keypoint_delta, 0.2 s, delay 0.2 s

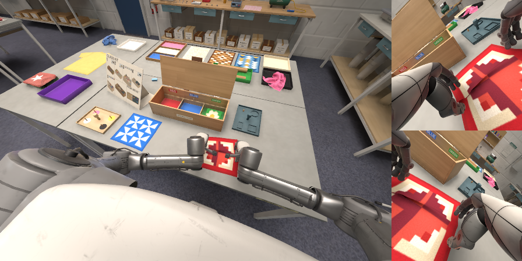R 235 699 326, 1 100 0, 26 0 97, 58, tips 13 14 134, 25 88 136, 7 88 136, -12 89 131. L 45 699 375, 0 100 0, -26 0 -97, 42, tips 14 -22 134, 25 -80 135, 7 -80 135, -11 -80 131. Base. Head 20 54. Camera 743, 0 82 58, 100 0 0

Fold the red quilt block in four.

R500510508501499494497500504t500499500i500501500m500501500r500500500 L499510499503500504496500495t500497500i500501500m500502500r500501500 B500500500
